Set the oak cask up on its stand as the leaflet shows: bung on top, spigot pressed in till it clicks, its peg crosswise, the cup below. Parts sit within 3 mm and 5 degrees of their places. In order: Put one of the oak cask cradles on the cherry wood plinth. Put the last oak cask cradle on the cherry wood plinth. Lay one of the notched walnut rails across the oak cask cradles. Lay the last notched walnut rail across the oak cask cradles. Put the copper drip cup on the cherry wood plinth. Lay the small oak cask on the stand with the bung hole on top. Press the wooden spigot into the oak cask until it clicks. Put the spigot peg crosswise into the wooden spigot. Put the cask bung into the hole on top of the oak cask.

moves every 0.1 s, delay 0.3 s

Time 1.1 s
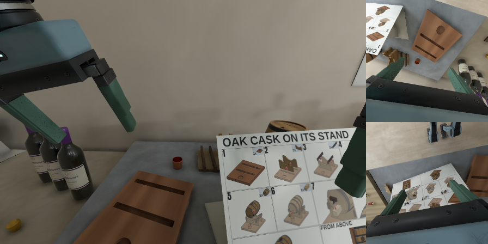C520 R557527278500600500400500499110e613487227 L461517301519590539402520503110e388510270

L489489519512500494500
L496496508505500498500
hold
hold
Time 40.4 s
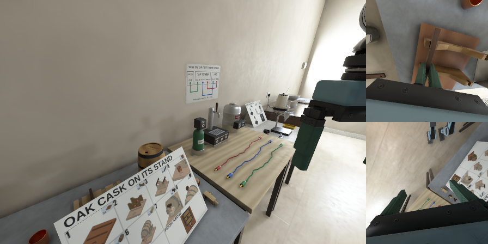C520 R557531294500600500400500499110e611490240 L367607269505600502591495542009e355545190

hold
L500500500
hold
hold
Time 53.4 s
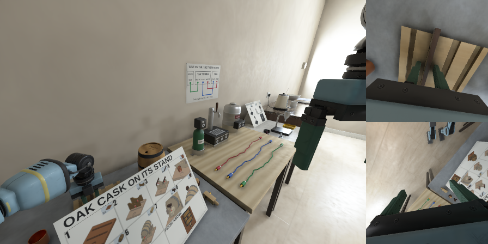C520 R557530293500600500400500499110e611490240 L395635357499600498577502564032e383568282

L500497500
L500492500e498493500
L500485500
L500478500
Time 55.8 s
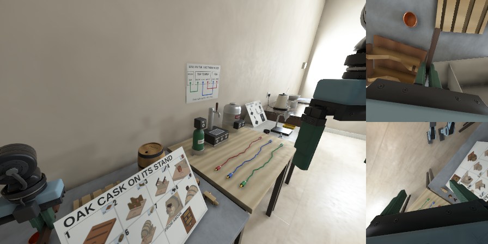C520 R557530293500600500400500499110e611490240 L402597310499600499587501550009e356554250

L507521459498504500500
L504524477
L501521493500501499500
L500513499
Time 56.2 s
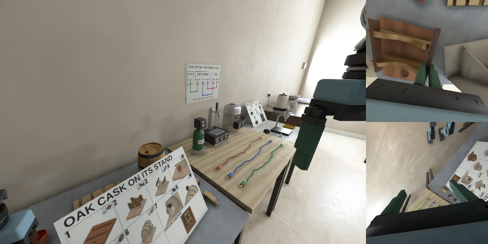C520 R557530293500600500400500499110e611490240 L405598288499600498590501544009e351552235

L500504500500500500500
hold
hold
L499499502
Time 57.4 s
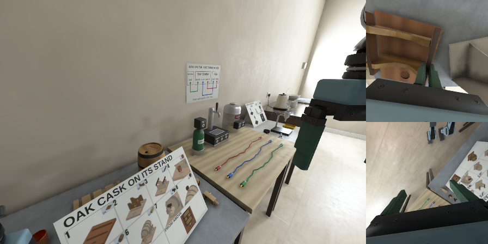C520 R557530293500600500400500499110e611490240 L405605286499600499591502542009e351552231

L501506499503500495500
L500504499
L500503500
L500503500
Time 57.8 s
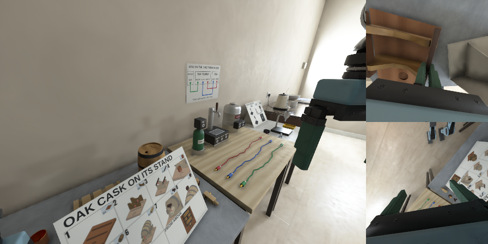C520 R557530293500600500400500499110e611490240 L405606286503600501591497542009e350552228

L499502500
hold
L498501499
hold
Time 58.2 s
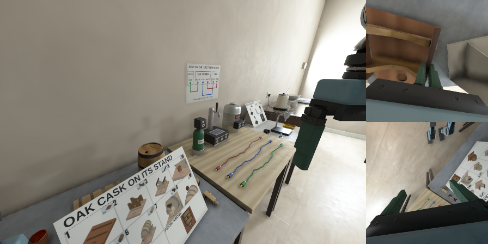C520 R557530293500600500400500499110e611490240 L405607286504600503591495542009e350552226

L499502499
L500502500499500501500
L501503500498500503500
L501503501498500504500
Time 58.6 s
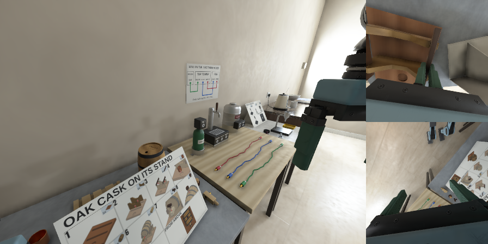C520 R557530293500600500400500499110e611490240 L404608285505600502590495542009e350551225

L501502501499500503500
hold
hold
L500503500500500500500
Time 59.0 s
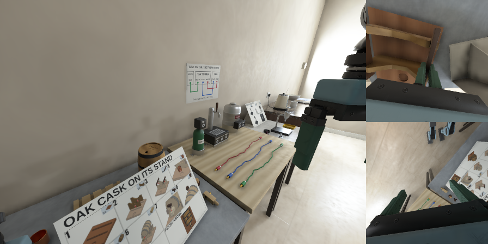C520 R557530293500600500400500499110e611490240 L405609286500600500591500542009e350552228

L500506499499500501500
L500506499
L500505501
L499503503
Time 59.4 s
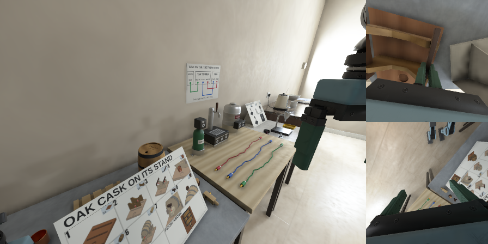C520 R557530293500600500400500499110e611490240 L405610286500600500591500542009e351553229

L498502504
L498502505
L498502506
L498502504
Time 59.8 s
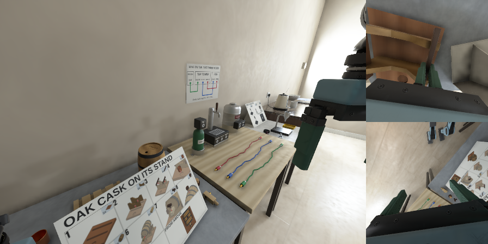C520 R557530293500600500400500499110e611490240 L404611286499600500591501542009e351553230

L499502502
L500502500
L501503498
L501503497
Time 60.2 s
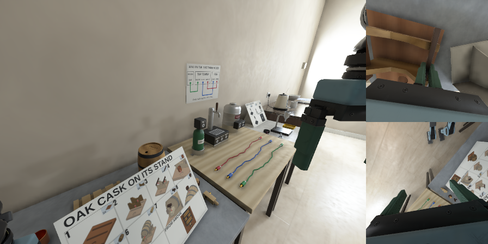C520 R557530293500600500400500499110e611490240 L404612287499600498591501542009e351554231

hold
hold
hold
L500502499
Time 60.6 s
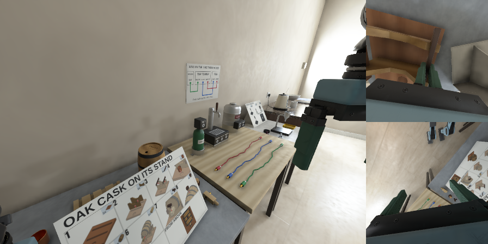C520 R557530293500600500400500499110e611490240 L404613286499600499591501542009e351554231

L501504498
L501505498
L500505499
L500504500
hold
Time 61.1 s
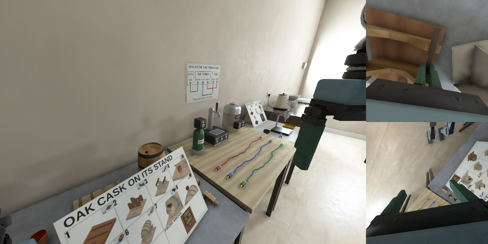C520 R557530293500600500400500499110e611490240 L404614286499600499591501542009e351554230

hold
L500501500499500500519
hold
hold
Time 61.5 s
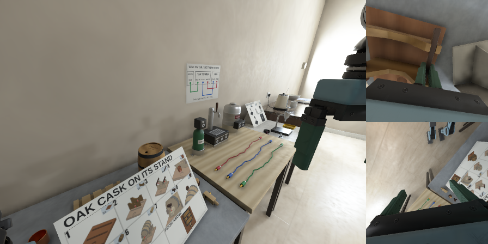C520 R557530293500600500400500499110e611490240 L404615286499600500591501542009e351554230

hold
hold
hold
L500494500
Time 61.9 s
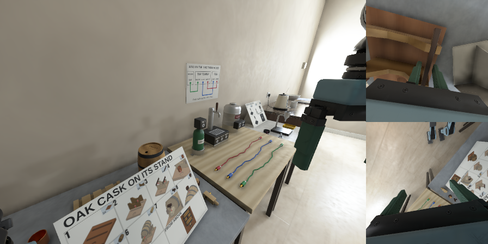C520 R557530293500600500400500499110e611490240 L404615286499600499591502542028e351554230

L500486500500500500540
L498471502500501500540
L495460506500501500540
L484463518500501500527
L473474531501502500500
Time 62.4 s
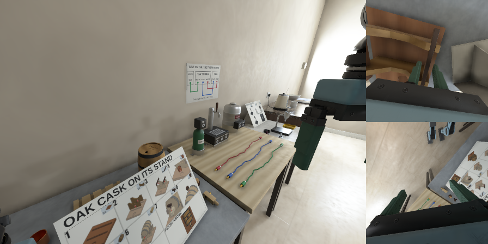C520 R557530293500600500400500499110e611490240 L404611286499600499591502542036e351554230

L466489539501503500500e501497511
L463500542501503501500
L462509542501503501500
L464518539
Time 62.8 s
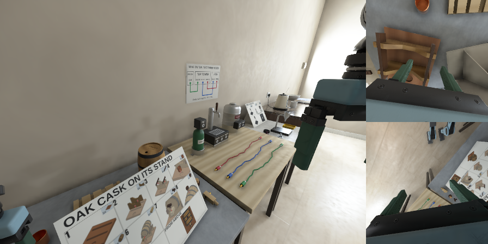C520 R557530293500600500400500499110e611490240 L396597295499600499592501540070e351552232

L466524538501502501500
L468530536501503501500
L474538530
L480542522501501501500
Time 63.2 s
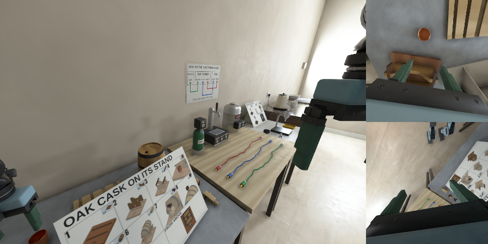C520 R557530293500600500400500499110e611490240 L380602312499600499593501537070e352553239

L489537512
L496527504
L500515501
L500505500
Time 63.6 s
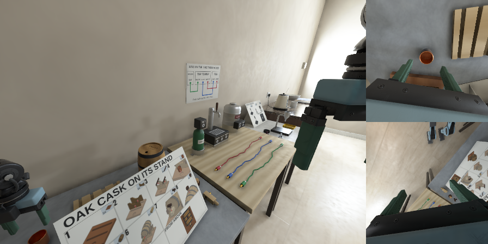C520 R557530293500600500400500499110e611490240 L371618323499600499594501534070e355557246

hold
hold
L501505499
L501511498499500499500
L501519498
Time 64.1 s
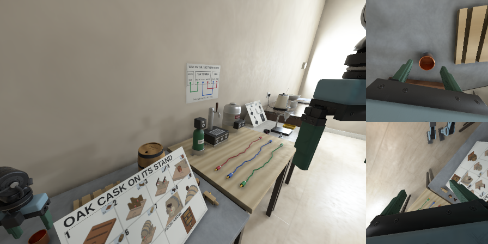C520 R557530293500600500400500499110e611490240 L370623324498600500594502534070e356559247

L500524498
L500522499
L500515500500500500460
L500509500500500500460
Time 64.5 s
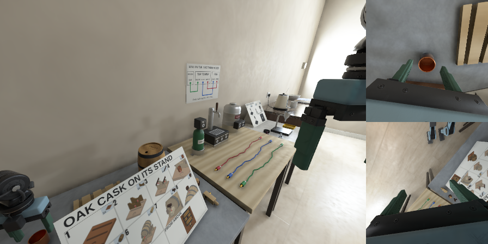C520 R557530293500600500400500499110e611490240 L370627323499600499594501534070e356560248

L500504500500500500460
L500500501500500500460
L500499500500500500490
L500499500500500500490
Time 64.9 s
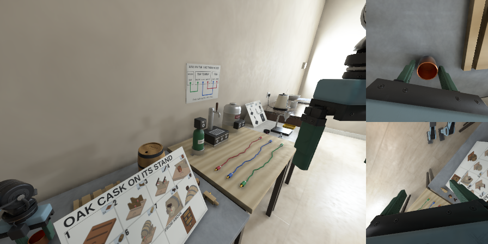C520 R557530293500600500400500499110e611490240 L370635323499600498594501534058e356562248

L500497500500500500490
L501492500
L501487500
L500482500e498491498
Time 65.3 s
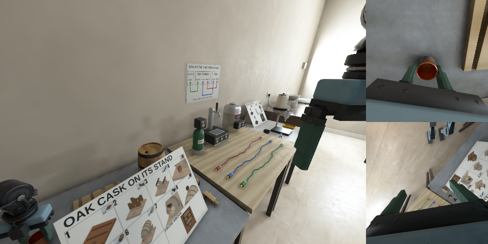C520 R557530293500600500400500499110e611490240 L370635323499600498594501534045e356562248

L500479500
L500485500
hold
hold
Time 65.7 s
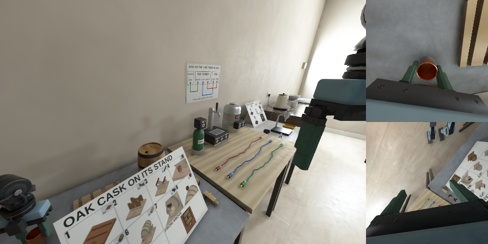C520 R557530293500600500400500499110e611490240 L371630323499600499594501534045e356560248

hold
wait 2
L504496500501500500500
L510491500502500499500
L522479502503500498500
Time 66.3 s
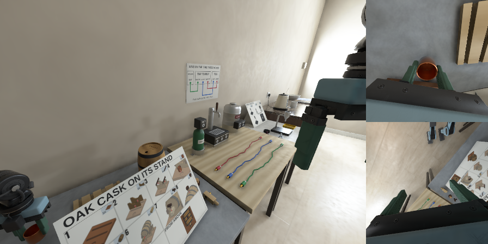C520 R557530293500600500400500499110e611490240 L371626323499600498594501534045e356559248

L534469503505500497500
L540464503506500497500
L542462503506500496500
L542462503505500496500
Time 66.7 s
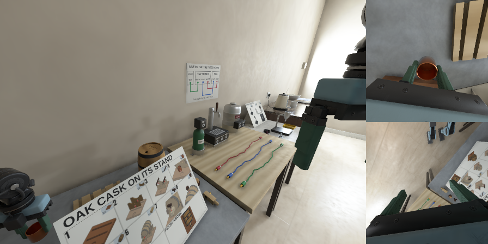C520 R557530293500600500400500499110e612490240 L376621323501600502594499534045e355558247

L543461503506500496500
L542462503506500497500
L542462503506501496500e508490517
L541462504506501496500e508489517
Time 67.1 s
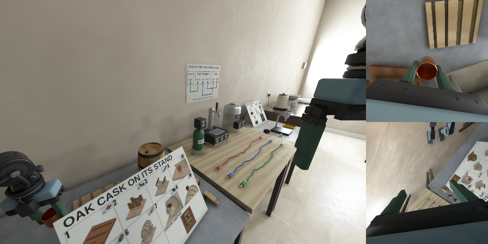C520 R557530293500600500400500499110e611490240 L393605325505599511594491534045e356555249

L541462504506500496500
L542462503506500496500
L542461503506500497500
L542461504506500497500
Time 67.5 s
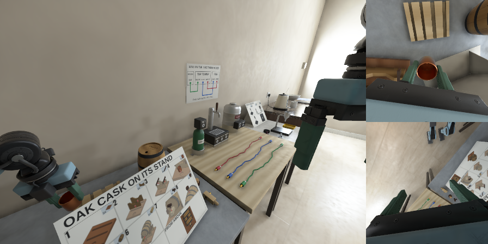C520 R557530293500600500400500499110e611490240 L411588327510597521593483532045e359552255

L542461504506500496500
L541462504506500496500e519483523
L540462504507500497500e521480522
L533470503505500497500
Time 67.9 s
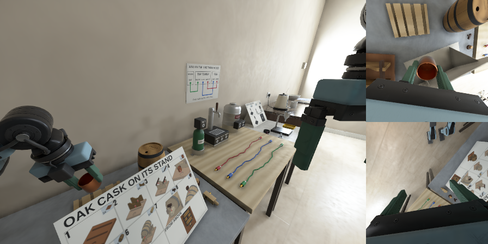C520 R557530293500600500400500499110e611490240 L430571328515594529592476531045e365547266

L524477502504500498500
L512489501
hold
hold
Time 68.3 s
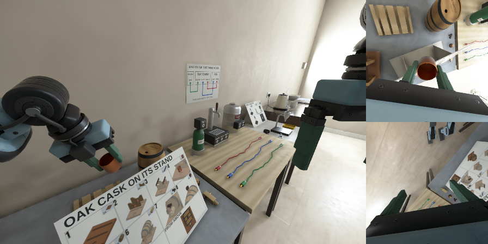C520 R557531294500600500400500499110e611490240 L445557330519591537591469528045e374540275

hold
hold
B500500505
B500500513
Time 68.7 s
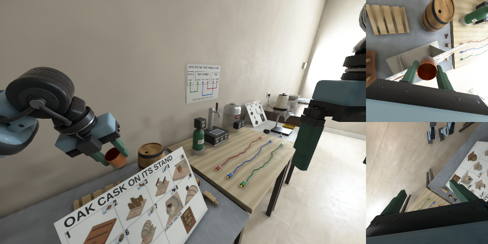C520 R557531294500600500400500499110e611490240 L450553330520590539590467528045e376539277

B500500522
B500500530
B500500539
B500500547
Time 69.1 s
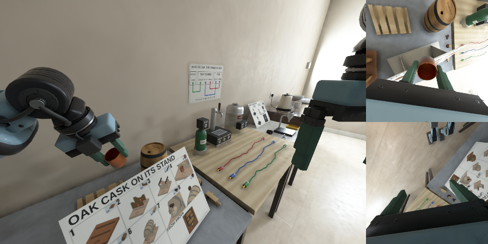C520 R557531294500600500400500499110e612490239 L450553330520590539590467528045e376539278

B500501555
B500501561
B500500566
B500500571
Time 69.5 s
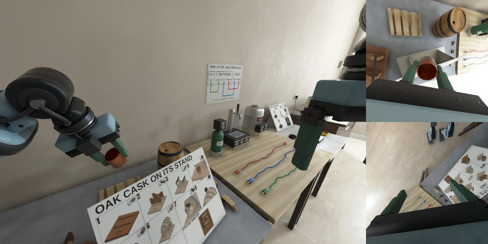C520 R557531294500600500400500499110e611490240 L450553330520590539590467528045e376539277

B500501576
B500501579
B500500581
B500500582
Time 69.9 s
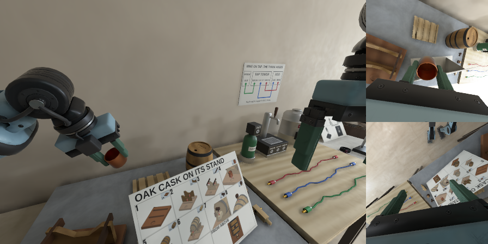C520 R557531294500600500400500499110e612490237 L450553330520590539590467528045e378539281

B500501583
B500501582
B500501579
B500500576
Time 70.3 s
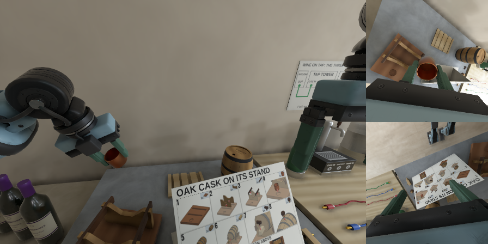C520 R557531294500600500400500499110e612490237 L450553330521590539590467528045e378539281

B500500574
B499501569
B500501563
B500500557
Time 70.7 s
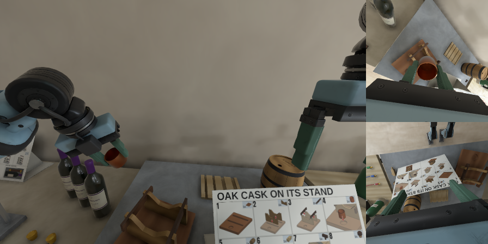C520 R557531294500600500400500499110e612490237 L450553330521590539590467528045e378539281

B500500549
B500500542
B500500534
B500500526
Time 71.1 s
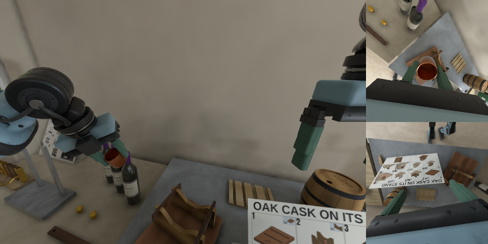C520 R557531294500600500400500499110e612490238 L450553330521590539590467528045e378539279

B500501517
B500501508
hold
hold
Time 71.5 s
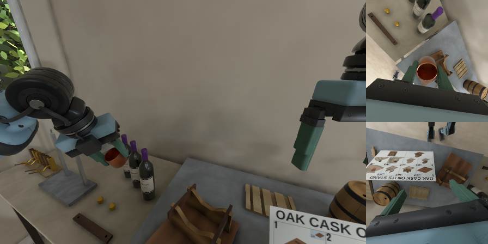C520 R557531294500600500400500499110e612490240 L450553330521590539590467528045e376539278

L503504499500501501500
L507510497499503502500
L514523493497506504500
L521535489496508507500
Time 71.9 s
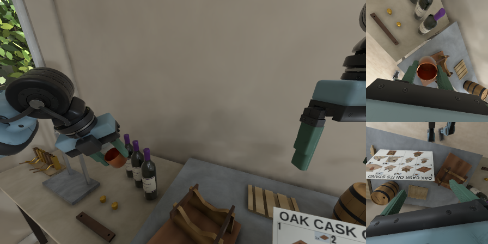C520 R557531294500600500400500499110e611490240 L450553330520590539590467528045e376539277

L526542487495510508500
L528543486495511508500
L528544485494512507500
L527543486494512507500
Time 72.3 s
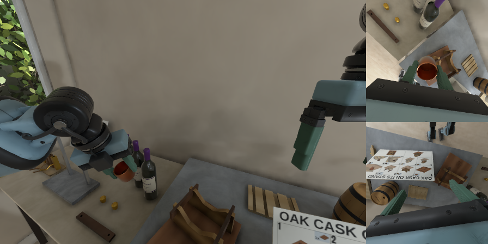C520 R557531294500600500400500499110e612490240 L457565327517593533595476520045e379541281

L527543486494512507500e524513516
L528544486494512506500e526514515
L528544486494511506500e527517514
L528543486494512506500e529518514
